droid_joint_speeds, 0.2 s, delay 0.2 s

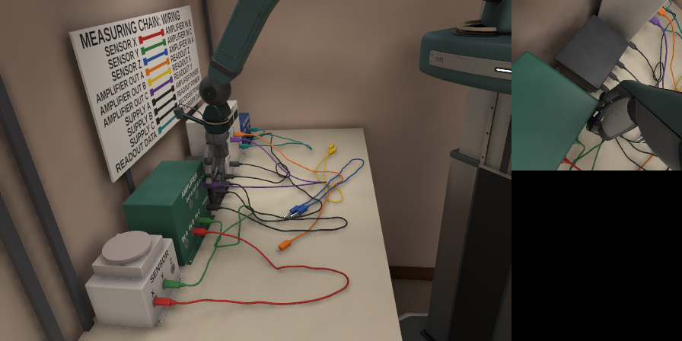R joints 41 72 75 28 91, 533 -361 115, 45 41 -79, -48 -64 -60, 8, tips 13 36 123, 24 58 125, 5 59 124. Torso joints 849. Base. Camera 751 503 567, -34 -83 -44, -91 41 -9

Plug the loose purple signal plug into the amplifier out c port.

[0.00, 0.00, 0.01, 0.00, 0.00, 1.00, 0.000, 0.000, 0.000, 0.000, 0.000, 0.000, 0.000, 0.000, 0.000, 0.000, 0.000, 0.000, 0.00]
